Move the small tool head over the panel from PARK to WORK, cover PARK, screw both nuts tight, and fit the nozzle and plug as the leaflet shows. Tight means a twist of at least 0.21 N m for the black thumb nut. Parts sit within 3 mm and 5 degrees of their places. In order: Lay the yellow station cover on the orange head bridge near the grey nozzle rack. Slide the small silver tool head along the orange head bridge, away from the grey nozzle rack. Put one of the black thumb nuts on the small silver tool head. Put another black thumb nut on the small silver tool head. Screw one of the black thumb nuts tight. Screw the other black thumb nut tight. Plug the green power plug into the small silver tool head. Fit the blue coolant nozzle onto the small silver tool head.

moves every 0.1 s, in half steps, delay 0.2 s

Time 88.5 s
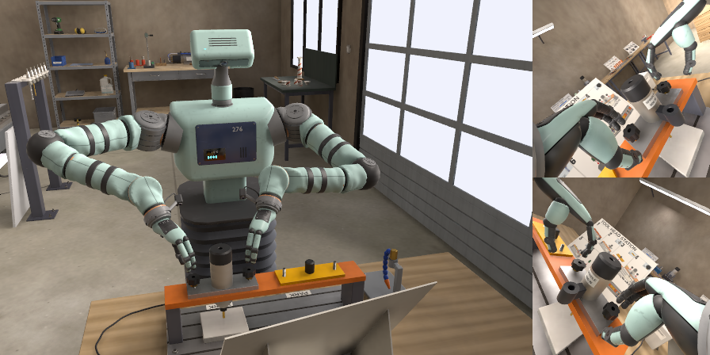C520 R453635477525596492554479418042t512512604i518567606m504567605e361576519 L491635486481596482512521597047t519488605i518428605m503430606e570605549

Lt520440463i504463479m500452481
Lt494449465i503478484m500467480
Lt486470479i501490490m500486490
Lt489489494i499500500m500498498
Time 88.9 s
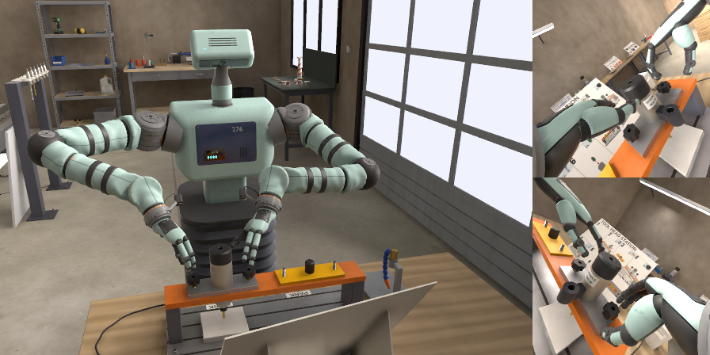C520 R453635477525596492554479418042t512512604i518567606m504567605e361575519 L491635486481596482512521597034t561427571i522384587m503377592e570605549

Lt496504504i495518515m500516512
Lt494517510i492546524m500561515
Lt486529509i494568519m501584487
Lt475537501i497560507m502570463
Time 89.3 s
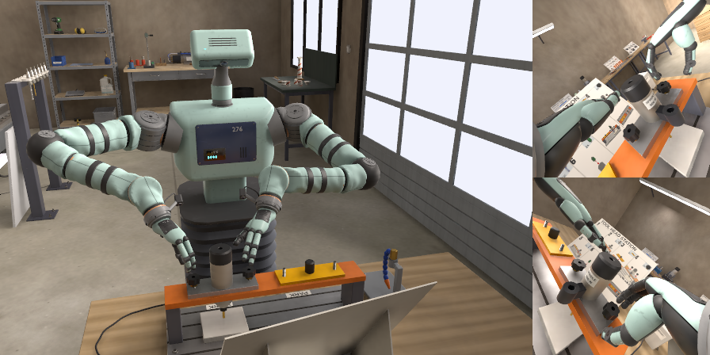C520 R453635477525596492554479418042t512512604i518567606m504567605e361575519 L491635486481596482512521597002t546424572i516409603m503410606e570605549

Lt476533495i499535499m502534460
Lt483521495i500512498
Lt490511498i500502499m500501493
Lt497503499i500502500m500500497
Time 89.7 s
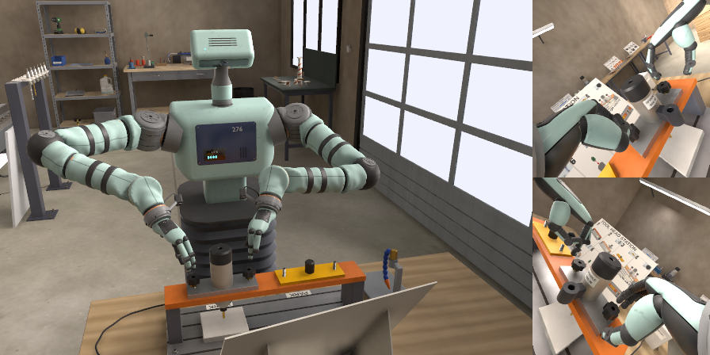C520 R453635477525596492554479418042t512512604i518567606m504567605e361575519 L491635486481596482512521597000t523458570i514454606m505463565e570605549

Rt504502501i500503500 Lt498503498i501505499
Rt524513499i501518498m500510501
Rt542532489i503534491m499530500
Rt542550474i504542483m500548491
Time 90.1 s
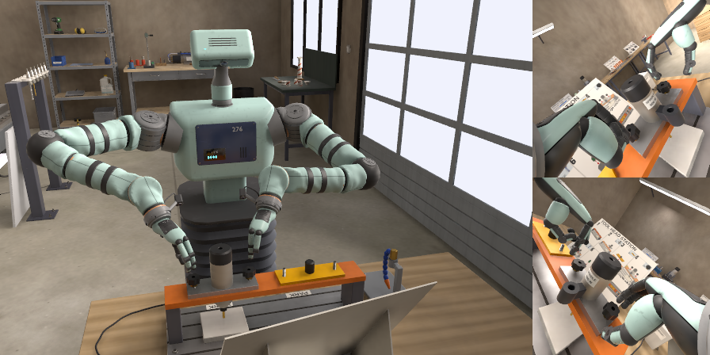C520 R453635477525596492554479418044t525518605i518576605m504572606e361575519 L491635486481596482512521597000t518463568i515459605m505463562e570605549

Rt520558463i504534481m500550481
Rt496549466m500534480
Rt488530478i501508493
Rt491512492i499500501
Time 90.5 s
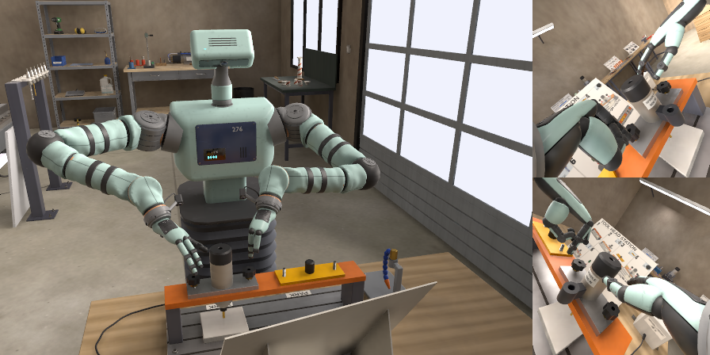C520 R453635477525596492554479418033t560573572i522614587m503624592e361575519 L491635486481596482512521597000t518463567i515461604m505463562e570605549

Rt496496504i494481515m500483511
Rt493482511i491453522m500441514
Rt484470510i494434517m501415487
Rt474462501i498442506m502430462
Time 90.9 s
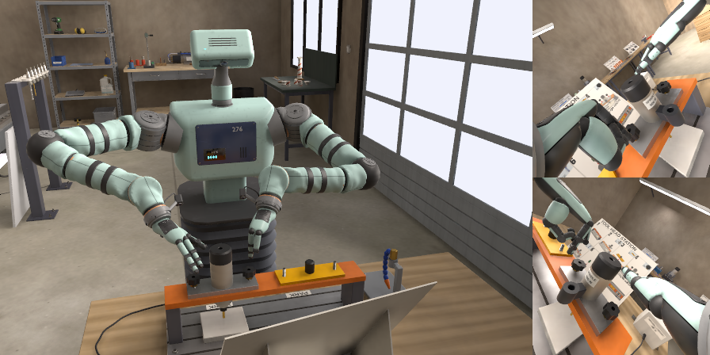C520 R453635477525596492554479418010t548580569i517599599m503606602e361575519 L491635486481596482512521597000t518463567i515461604m505463562e570605549

Rt477468495i501464498m502466459
hold
Ri500495499
Rt495497497i500497499
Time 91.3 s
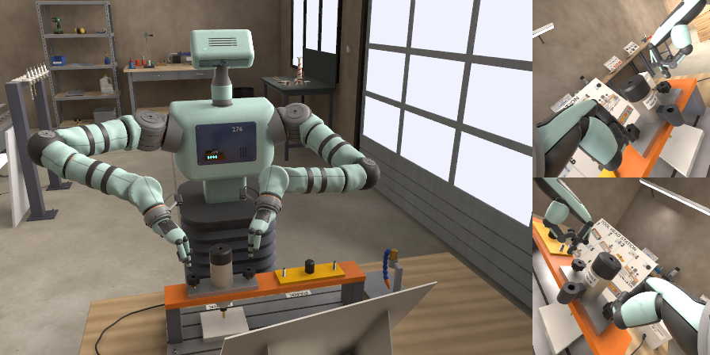C520 R453635477525596492554479418000t524542571i514543606m505537565e361576519 L491635486481596482512521597000t518463567i515461604m505463562e570605549

R502504502t497498498m500500499 L502504502
R502518502 L500518502
R500528502t498499499 L500528500
R500528502 L500528502
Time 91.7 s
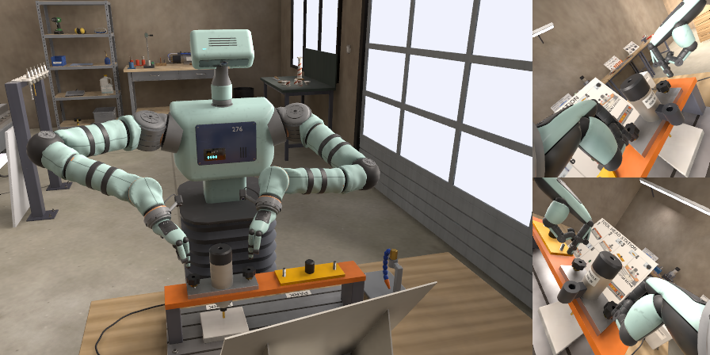C520 R453637477525596493554479418000t519538568i514541605m505537563e361577519 L491637486481596482512521597000t518463567i515461604m505463562e570606549

R515520495 L507518487
R543506482 L521506457
R551498474i500499500e546508465 L523500448e498482489
R539498469i499504502e541500472 L516498452i499495502
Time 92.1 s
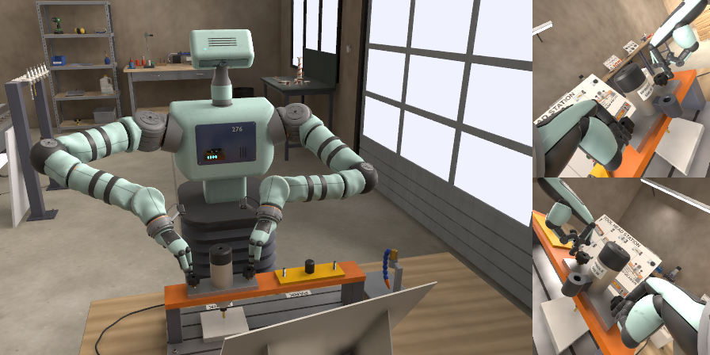C520 R456642475526596493554479419000t517537567i516534602m505537562e365582516 L492642482481597482512520597000t518464568i516467602m505463562e569608550

R513500466 L491498465i498492503
R482500470i499506502 L466498485i499496502
R460498485 L455496511
R451494502 L454494533i499497501
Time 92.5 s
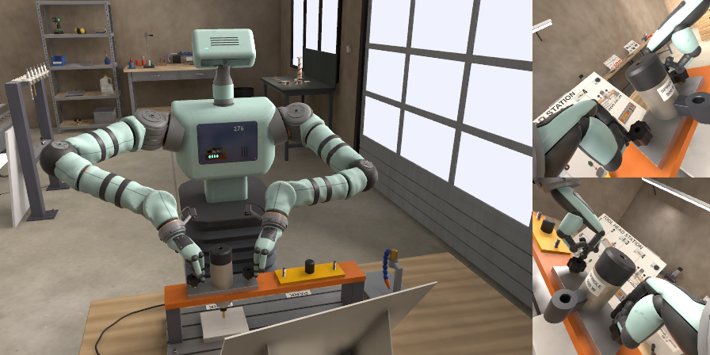C520 R461642469525597493554480418000t517537567i515539604m505537562e369581513 L493642475481597482512520597000t518464568i515462604m505463562e566606547

R455492517i500501500 L466494544i500501500
R469494528i500498500 L486494546
R493496531i500497499 L511496533i501507498
R521498527i500497499 L534498513
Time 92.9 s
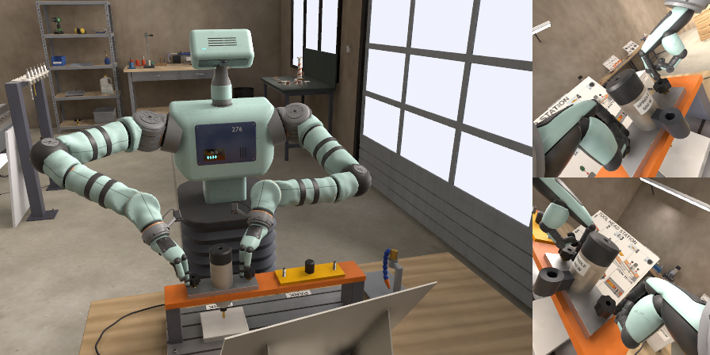C520 R451642470526596492554479418000t517537567i514545606m505537562e362579518 L485642481481596482512521597000t518463568i514455606m505463562e564609546

R540498515i501496499 L545498491i500503499
R554498505 L549498472i499500500
R552498488i500502501 L539498461i499494502
R536500473i499506502 L519500457
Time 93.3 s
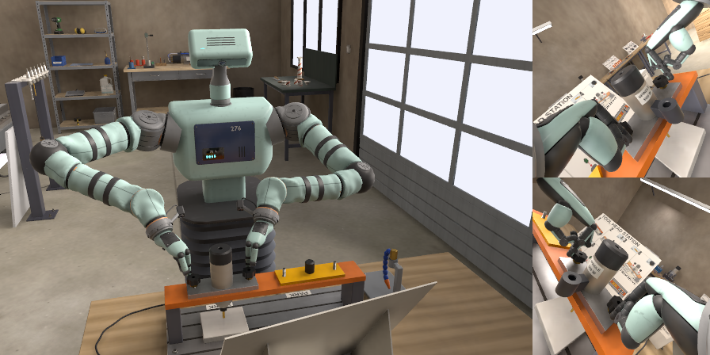C520 R457642475526596492554479419000t517536568i516533602m505537562e366582516 L492641482481596482512521597000t518464568i516470600m505463562e569608549

R509500467 L491500465i498489504
R482500472i499503501 L466498487i499493502e477498483
R462494488 L456494515i499495502e479502485
R450492506i499502501 L456492536i500498501
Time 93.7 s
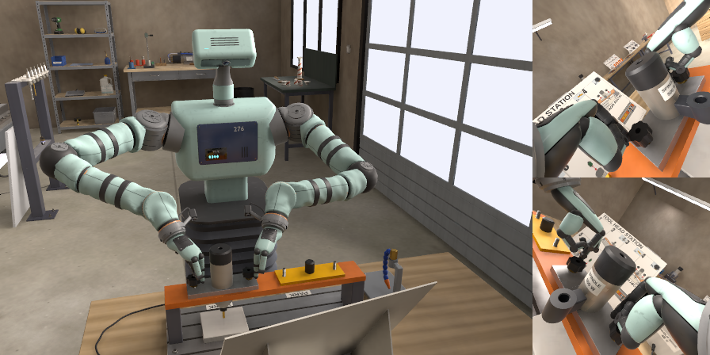C520 R461642468525597493554480418000t517537567i515538604m505537562e369582513 L492642474480596482512520597000t518464568i515461604m505463562e566606547

R455494519i499500500 L468494544i500501500
R469494528i500497499 L487496544i501507498
R493496531 L511496533i501509497
R519496526i501496499e505502495 L534496513i501508498
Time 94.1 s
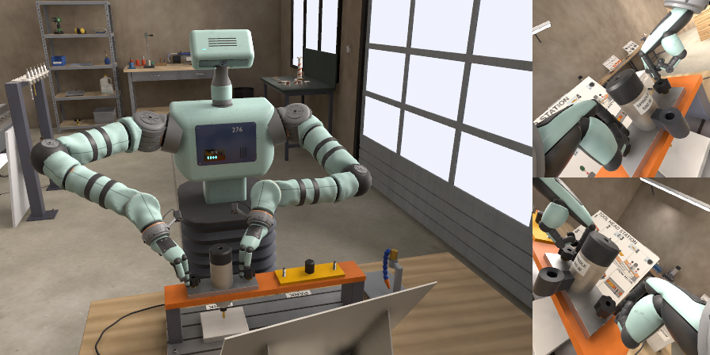C520 R451642470526596492554479418000t517537567i514543606m505537562e362580518 L485642481481596482512521597000t518463568i514455606m505463562e564609546

R539498517i500498500e522506482 L545500489i500502500
R554498505i500499500 L547500471i500499501
R552498488 L538500463i499495502
R536500473i499506503 L519500457i498491504
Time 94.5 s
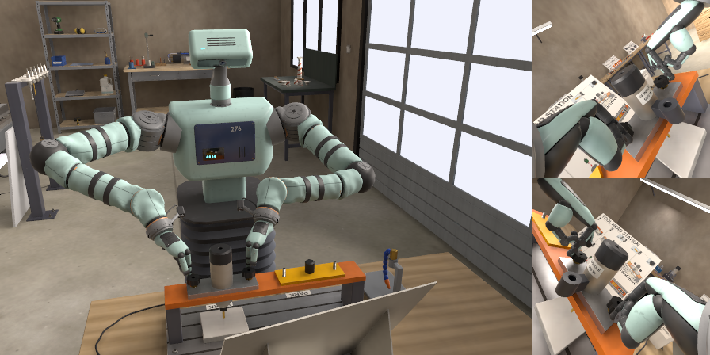C520 R457642475526596492554479419000t517536568i516532602m505537562e366581516 L492642482481596482512521597000t518464568i516470600m505463562e569607549

R509500467i499507503 L493500466i498488505
R482500472i499505502 L468500487
R461496490i500502501 L456496513i499497501
R452494506i500502500 L456492534
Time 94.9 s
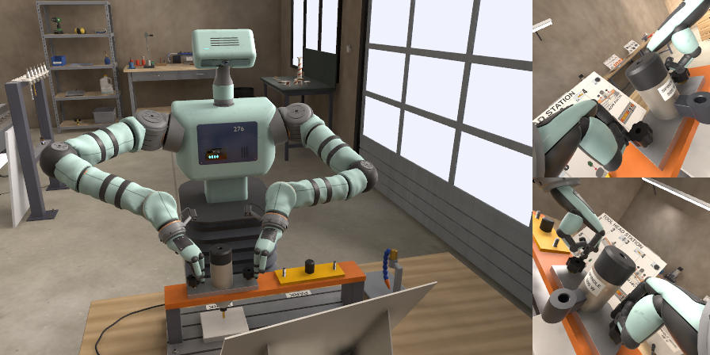C520 R460643468525596493554480418000t517537567i514541605m505537562e369582513 L491643475481597482512520597000t518463568i514459605m505463562e566607547

R457494518i500498499 L469494542i500503499
R472494527i500495498 L489496545500500502500i501508498
R493496531i500494498 L511496533i502509497e518498510
R519498526 L534496513i501508498
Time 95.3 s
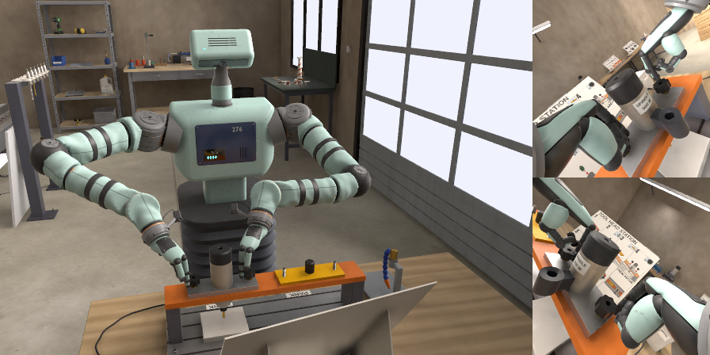C520 R451642470526596492554479418000t517537567i514543605m505537562e362580518 L485642481480596482512521597000t518463568i514455606m505463562e564609546

R539498517i499503501 L545498491
R552498505i499504502 L547500473i500501500
R551498490i499507503e536506473 L536500463i500498501
R538500473i498510504 L519500457i499494503
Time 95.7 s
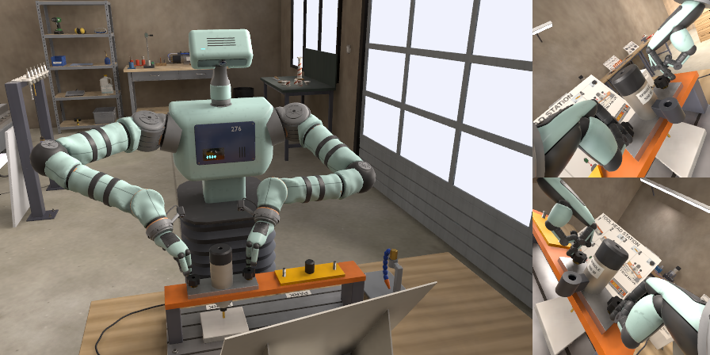C520 R457642475526596492554479419000t517537567i516532601m505537562e365582516 L492642482480596482512521597000t518464568i516470600m505463562e569607549

R511502468 L493500466i498492504
R482500472i499506502 L466500487i498493503
R462496488i500501501 L454496513i499497501
R452494504i500499500 L456492536i500498501
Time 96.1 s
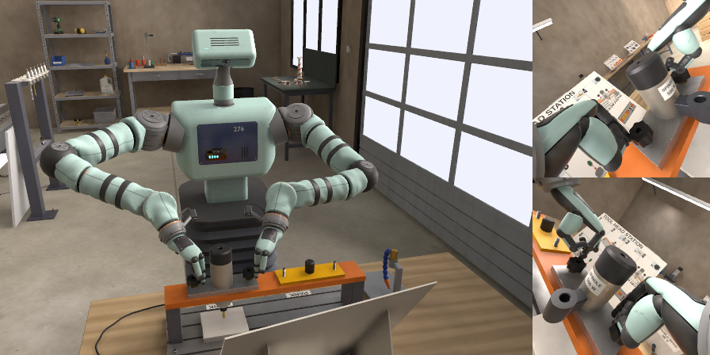C520 R461643468525597493554480418000t517537567i514541605m505537562e369582513 L492643475480596482511520597000t518464568i515462604m505463562e566606547

R457494518 L468494544i500502500
R472494527i501494498 L489496543i501506498
R496496530i501494498 L512496531i501508498
R521498527 L534498511i501506498
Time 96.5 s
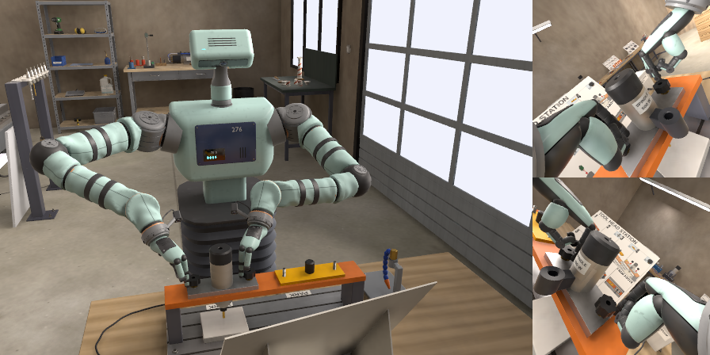C520 R451642470526596492554479418000t517537567i514542605m505537562e362580518 L485642481480596482512521597000t518463568i514456606m505463562e564609546

R537498516i500501500 L545500489i501505499
R551498503i499503501 L549498472
R550500488i499507503 L538498463i499497501
R536500475i498511505 L519500459i499493503e494484489
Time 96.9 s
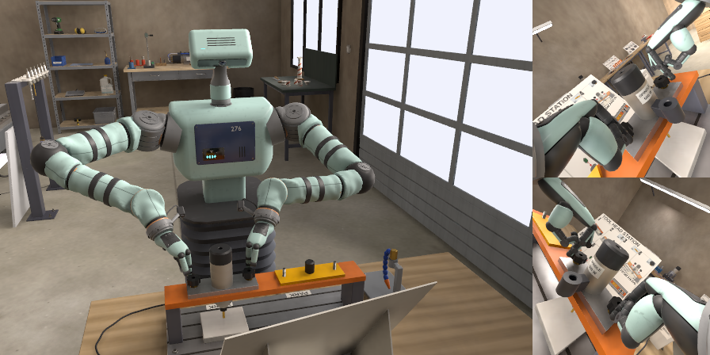C520 R457642475526596492554479419000t517537567i516531600m505537562e365582516 L492642482480596482512521597000t518464568i516470600m505463562e569608550

R509502467i498511505 L491500467i498492503
R482500472 L468498487i499494502
R463496490i499500500 L456494513i499496502
R454492505i500498499e472480518 L454492535i499496501
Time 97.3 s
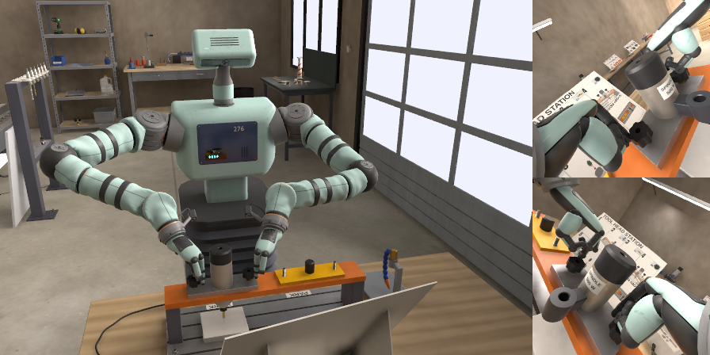C520 R461643468525597493554480418000t517537567i514542605m505537562e369582513 L493643474480596482511520597000t518464568i515463604m505463562e566606547

R463494513 L465494538i500499500
R481494510i501494498 Li501505499
Ri501492498 L500496510i501508498
Ri501495499 Li500505499
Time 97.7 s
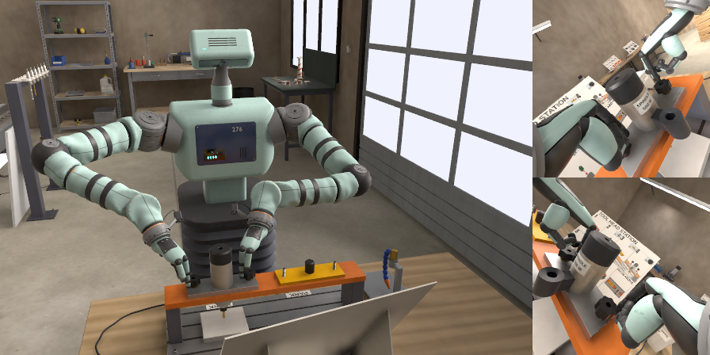C520 R453642469526596492554479418000t517537567i514543605m505537562e364580517 L485642479480596482511521597000t518463568i514455606m505463562e563608546

Ri501496499 Li500504499
R500498508i501496499 L504498509
R493496523 L507498524i500503499
R500494531 L517498526
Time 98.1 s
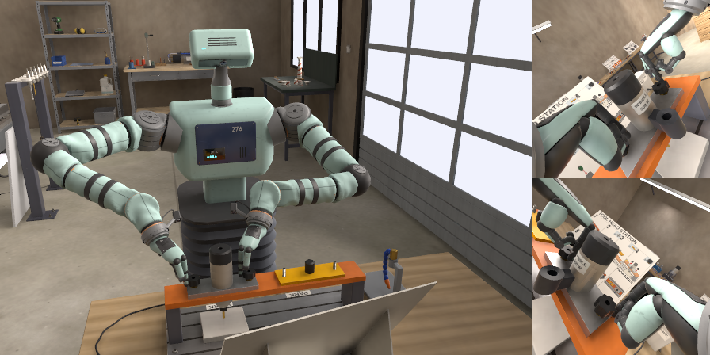C520 R452642469525596493554479418000t517537567i515540605m505537562e364580517 L485642480480596482512520597000t518463568i514458605m505463562e563608546

R517494528 L532498515i500504499
R537496518i499501500 L544498493i500502499
R552498505 L549498473
R549498490 L541498462i499495502
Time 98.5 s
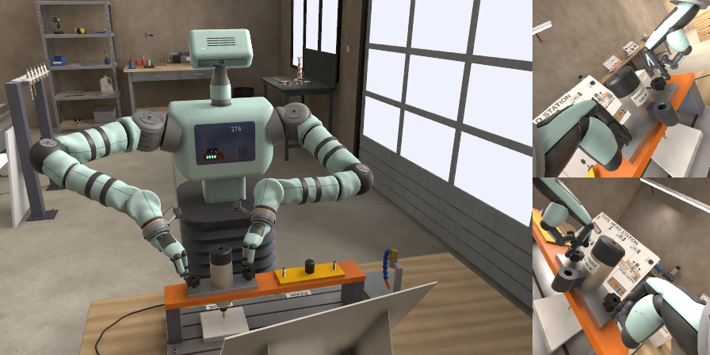C520 R454642474526596492554479418000t517537567i516534602m505537562e364581517 L489642483480596482512521597000t518463568i516467602m505463562e568608549

R536500475i498509504 L519500459i498491504
R511500470i498511505 L490500469i498489505
R481500473 L468500489i498491503
R462496488i500501500 L456494513i499497501
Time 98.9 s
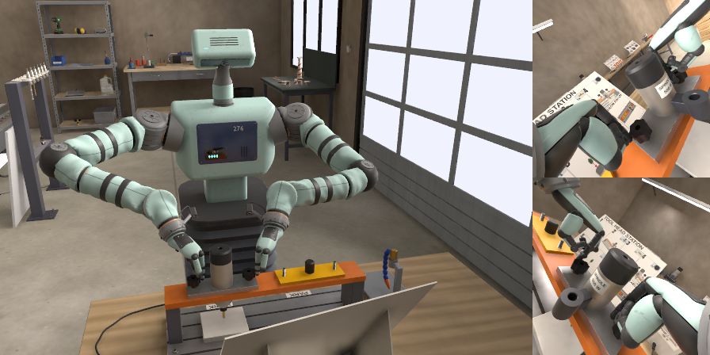C520 R462642470525597493554480418000t517537567i514540604m505537562e369583513 L494643475480596482511520597000t518463568i515462603m505463562e567607548

R452494504 L457492530i500498501e480504490
R457494518 L471494539i500499501
R471494529 L490496547i500502500
R493496531i501496499 L514498542i500504499
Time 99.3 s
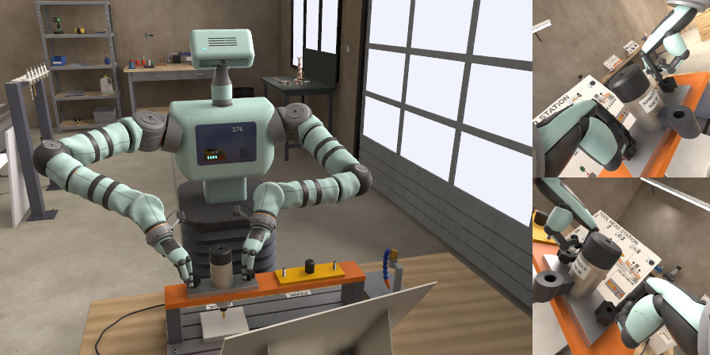C520 R453643468525596492554479418000t517537567i514544606m505537562e364580517 L486643479480596482511521597000t518463568i514453607m505463562e563608546

R519496526 L536498524i500506498
R539498517 L548498496i501506498
R552498505 L549498470i501505498
R549498490i499506502e536506473 L536500454i500503499
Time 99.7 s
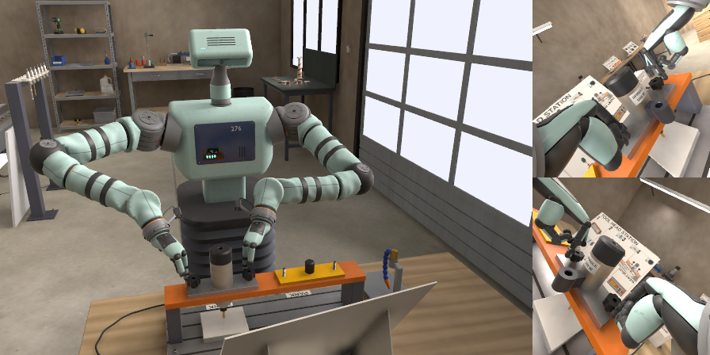C520 R454642474526596492554479418000t517537567i516534602m505537562e363582517 L490642484480596482512521597000t518463568i515462604m505463562e568608550

R534500474i498509503 L517500448
R509500467i498510504 L491500457i499495503
R482498472i498507502 L466498476i499496502
R462496488i499503501 L456494507i499497501
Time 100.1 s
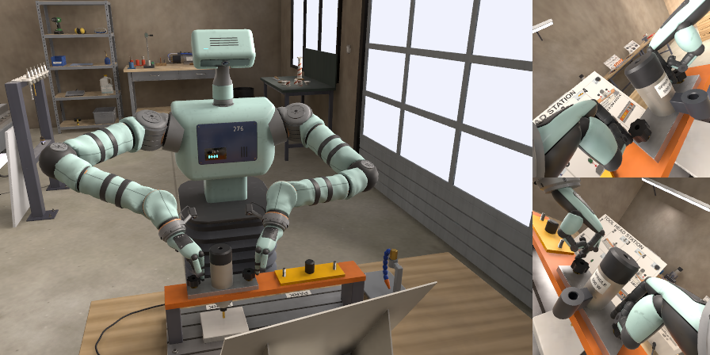C520 R461643469525597493554480418000t517537567i515540604m505537562e370582513 L493643474480596483512520597000t518463568i515464603m505463562e567607547

R452494504 L458494536i500498501e481506492
R457494518 L473494550i500498501
R471496529 L490496555i500501500
R495496532i501496499 L503494544i500504499
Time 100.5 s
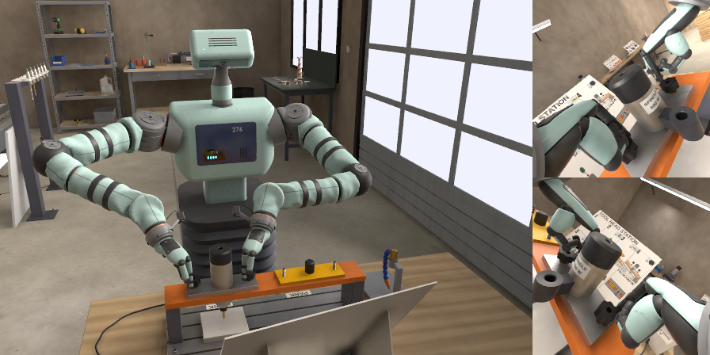C520 R453642468526596492554479418000t517537567i514545606m505537562e364580517 L486643478480596482512521597000t518463568i514456606m505463562e563608546

R521496527i501497499 L506492522i500504499
R537498516 L503486505i500502499
R552498505 L502476498
R549498490i499507503 L515470499i500499500
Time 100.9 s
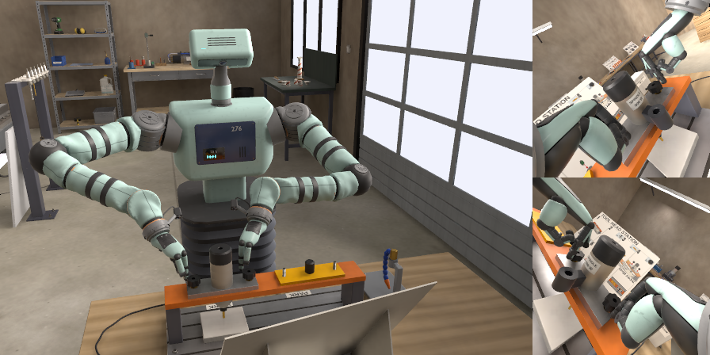C520 R454642474526596492554479418000t517537567i516533602m505537562e363582517 L485641484480596482512521597000t518463568i515461604m505463562e565609547

R536500477i498509504 L533468497i500500501
R512500470i498511505 L533476497i500499501
R485500472i498510504 L517488497
R465498482i498509503
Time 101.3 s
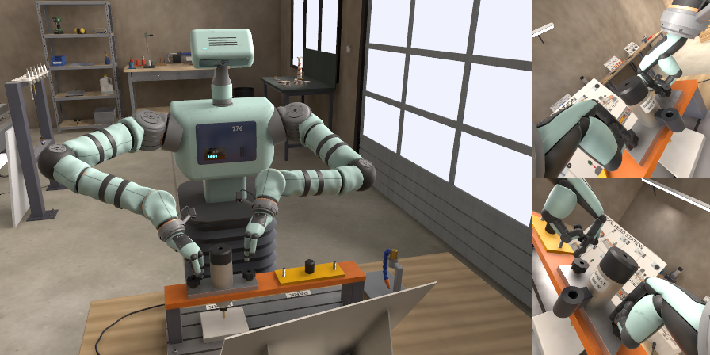C520 R462642471525596493554479419000t517537567i515536603m505537562e369583513 L491635484480596482511521597000t518463568i515460605m505463562e568605548

R452498494
R455496511i499502500
R465496529i499501500e473488521
R486496538i500499500e485496513
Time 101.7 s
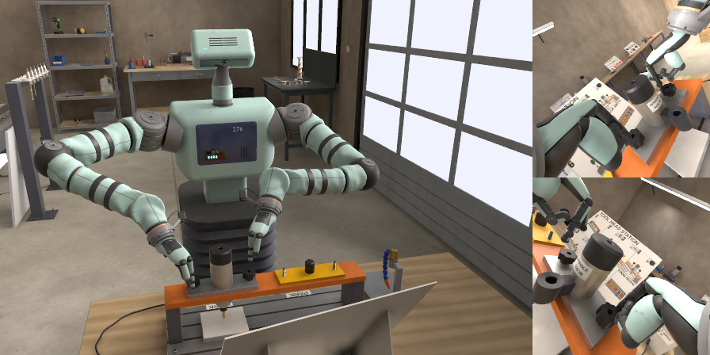C520 R453643469526596492554479418000t517537567i513547607m505537562e364581517 L491635483480596482511521597000t518463568i515459605m505463562e569604548

R513496535i500499500e498506502
R534498522i500498499e515512487
R557498510i500497499e534516473
R567498494i500499500e548516465
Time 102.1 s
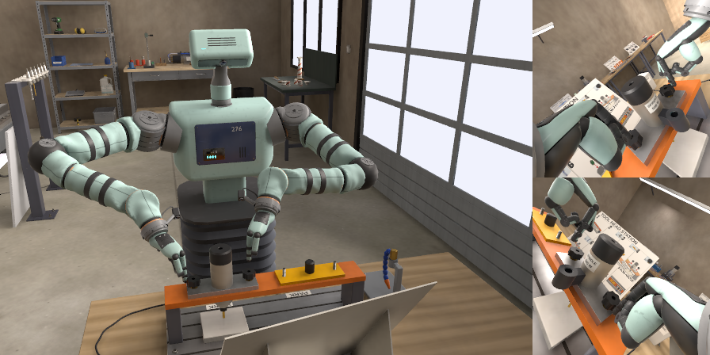C520 R451642474525596492553479418000t517537567i514541605m505537562e362581518 L490635483480596482512520597000t518463568i515459605m505463562e569604548

R555498473i498508503
R525500460i498510505
R490500461i498510504
R466498478i499503501 L492498500
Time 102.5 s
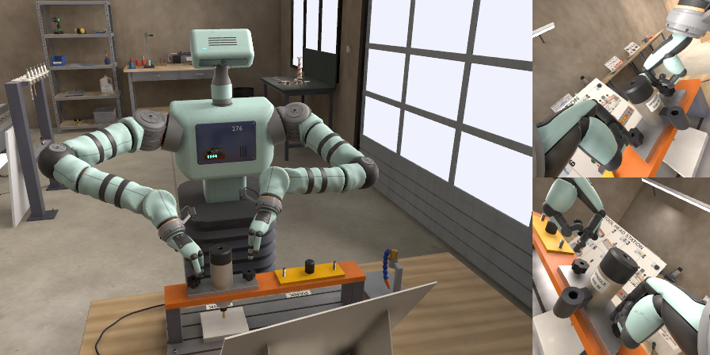C520 R462643470525597493554480419000t517537567i515538604m505537562e370583513 L492635484480596482511521597000t518463568i515459605m505463562e569604548

R451494502i500499500
R452494523i500499500
R466496536i500499500
R490496539i501497499
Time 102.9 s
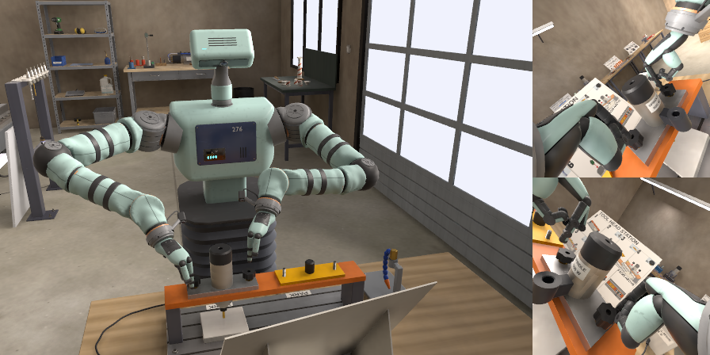C520 R453643468526596492554479419000t517537567i514544606m505537562e364581517 L490635483480596482511520597000t518463568i515459605m505463562e569604548

R513498533i501496499
R534498522
R550498504
R550496486
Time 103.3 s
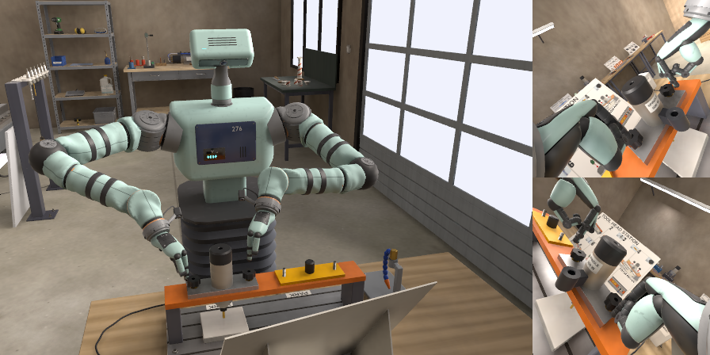C520 R455642475526596492554479418000t517537567i515535603m505537562e363582518 L490635484480596482511521597000t518463568i515459605m505463562e569604548

R539496469i499506502e536500473
R524498466i498508503e529496480
R509498477i498509503
R501498494i499506502
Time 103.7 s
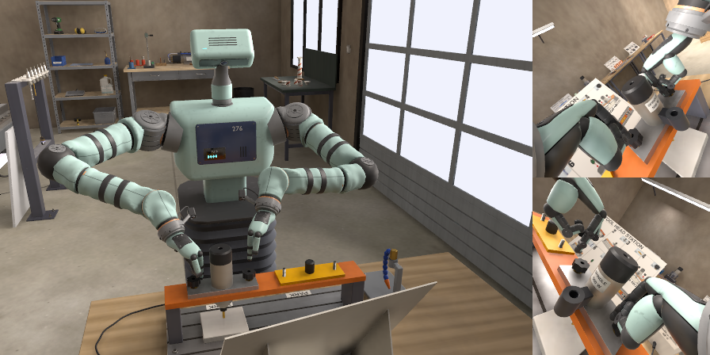C520 R462642471525596493554479419000t517536568i515537603m505537562e370583513 L491635484480596482511521597000t518463568i515459605m505463562e569604548

Ri500502501
hold
hold
hold
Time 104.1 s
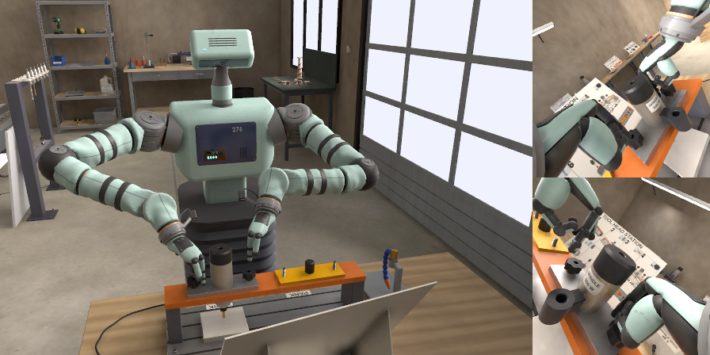C520 R462642470526596493554479418000t517537567i515540605m505537562e370583512 L490635484480596482511521597000t518463568i515459605m505463562e569604548

L502498502
hold
hold
hold
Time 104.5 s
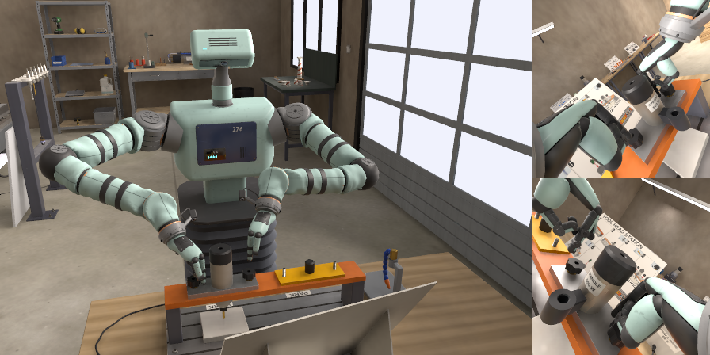C520 R462643470525596493554479418000t517537567i515540605m505537562e370583512 L491635484480596482511521597000t518463568i515459605m505463562e569605548

R484498497
R469498491
R460498494
R455498501
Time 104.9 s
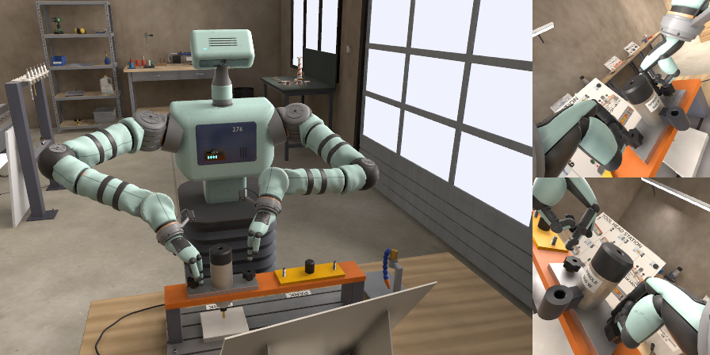C520 R459642468526596492554479419000t517537567i514545606m505537562e368582514 L491635484480596482511521597000t518463568i515459605m505463562e569605548

R457498520i500495499
R470496537i501492498
R498496540i501491497
R524496534
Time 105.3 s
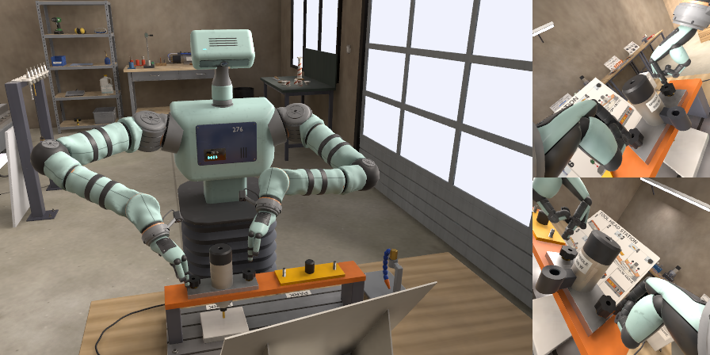C520 R451643472526596492554479418000t517537567i515541605m505537562e362581518 L490635484480596482512521597000t518463568i515459605m505463562e569605548

R542498513i499500500
R550498494i500503501
R544498477i499504502
R530498465i499508503e534498476
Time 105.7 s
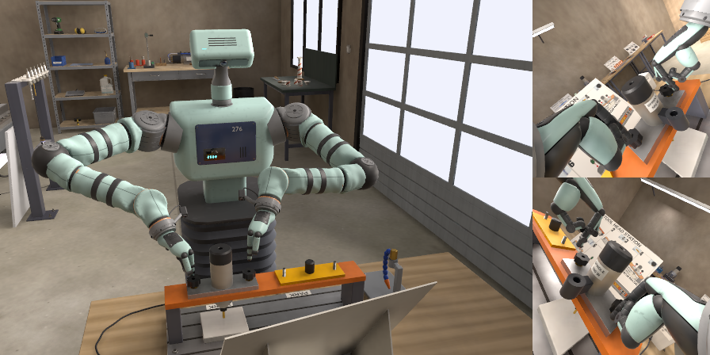C520 R458642475526596493554479419000t517537567i516532602m505537562e366583516 L490635484480596482511521597000t518463568i515459605m505463562e569605548

R516494473i498509503
R506488491
R501478504i499502501
R494468509i500499500
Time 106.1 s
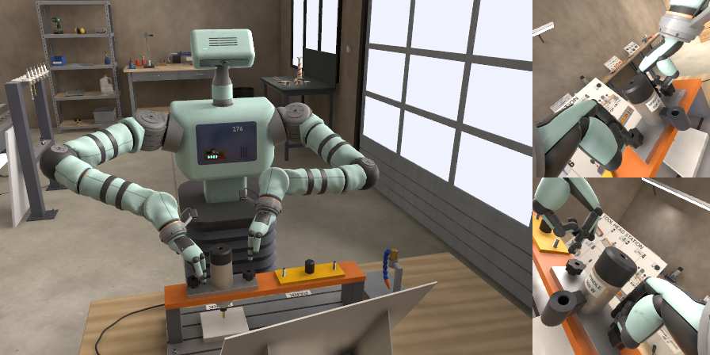C520 R463641470525596493554480418000t517537567i514542605m505537562e370583512 L491635483480596482511520597000t518463568i515459605m505463562e569604548

R466466524
R444470535
R457482528
R483494511
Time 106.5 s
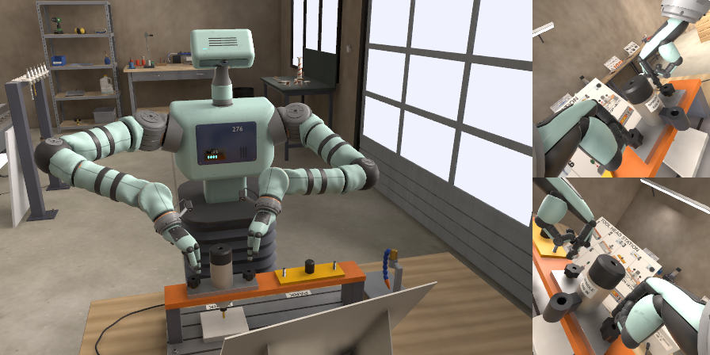C520 R456636474525596492554479419000t517537567i514541605m505537562e364578517 L491635484480596482511521597000t518463568i515459605m505463562e569604548

hold
hold
hold
hold
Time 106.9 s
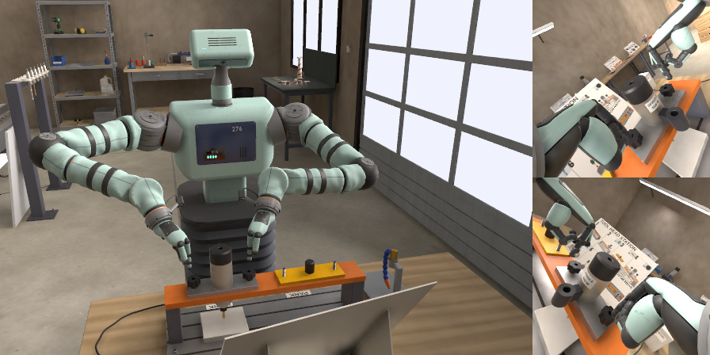C520 R454635475526596492554479418000t517537567i514541605m505537562e362577518 L491635484480596482511520597000t518463568i515459605m505463562e569604548

hold
R499496504
hold
hold
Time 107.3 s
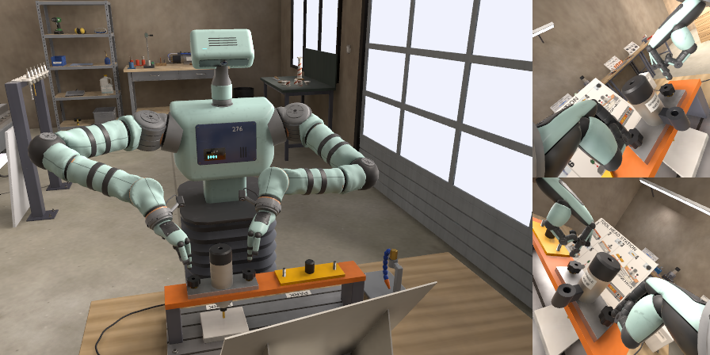C520 R454635475525596492554479418000t517537567i514541605m505537562e362577518 L491635484480596482511521597000t518463568i515459605m505463562e569604548

hold
Lt499499507i499493502m500500504
Lt498507525i499477504m499497519
Lt496527536i501462502m498479536
Lt496543529i502460498m498459537
Lt497540514i504471496m499451524
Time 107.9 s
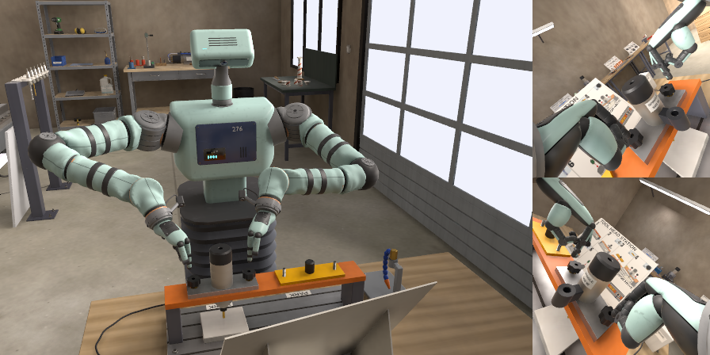C520 R454635475525596492554479418000t517537567i514541605m505537562e362577518 L491635484480596482511521597000t517464582i514446608m505463574e569604548

Lt498527501m500464508
Lm500481501
hold
hold
